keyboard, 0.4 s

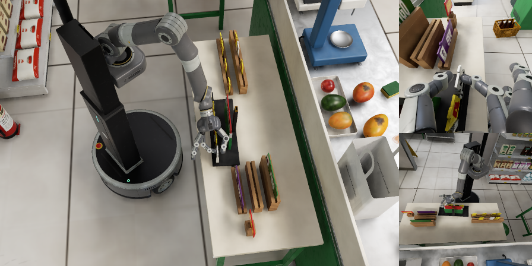R 51 1701 846, 20 63 -75, -98 10 -17, 16, tips 0 -41 176, 30 103 172, 0 -2 169, -30 103 172. Base. Camera 1798, -1 87 49, 100 1 0

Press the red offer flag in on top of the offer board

> r35 s9 x1
